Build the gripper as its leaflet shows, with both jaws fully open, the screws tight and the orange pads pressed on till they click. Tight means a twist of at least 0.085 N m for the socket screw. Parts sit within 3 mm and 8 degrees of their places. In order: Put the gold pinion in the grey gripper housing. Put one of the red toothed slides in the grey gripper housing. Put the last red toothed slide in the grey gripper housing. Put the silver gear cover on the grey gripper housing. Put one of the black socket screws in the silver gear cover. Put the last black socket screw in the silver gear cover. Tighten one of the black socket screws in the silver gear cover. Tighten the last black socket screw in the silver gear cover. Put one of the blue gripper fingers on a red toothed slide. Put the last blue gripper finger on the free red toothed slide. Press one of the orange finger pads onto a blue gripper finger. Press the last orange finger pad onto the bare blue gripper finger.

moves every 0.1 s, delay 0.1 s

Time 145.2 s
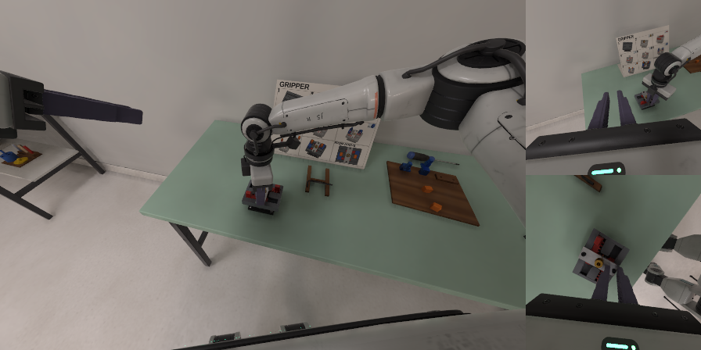C548 R498616328500600499513499401016e566523308 L443540322535558573590500457019e365538236 E493548

R501501499500478500500
R500500499500458500500
R500500500500450500500
R499500500500448500500
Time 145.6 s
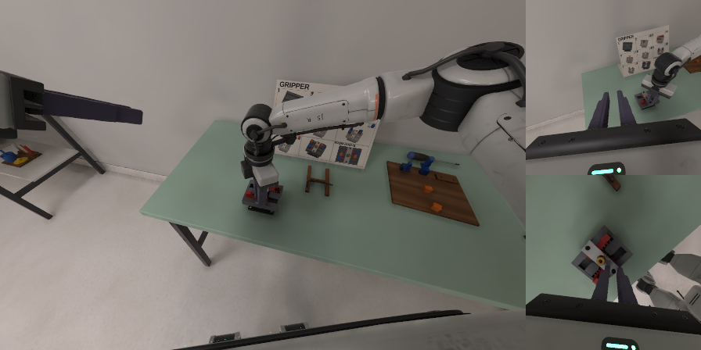C548 R498616327500600499544499410016e567524308 L443540322535558573590500457019e365538236 E493548

R500500500500448500500
R500500500500448500500
R500501500500448500500e501501500
R500501500500448500500
